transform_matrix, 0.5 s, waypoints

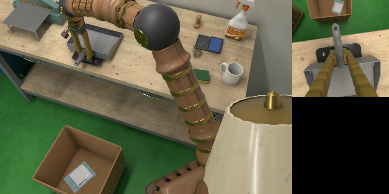R 920 290 946, 1 0 -100, 71 71 1, 17. Camera -21 390 1979, 47 -23 -86, -43 -90 0
matrix: -0.707 0.707 0.012 0.920 0.707 0.707 -0.005 0.290 -0.012 0.005 -1.000 0.946; gripper: 0.017

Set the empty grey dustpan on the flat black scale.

matrix: -0.708 0.706 0.017 0.920 0.706 0.708 -0.005 0.290 -0.016 0.008 -1.000 0.945; gripper: 0.044
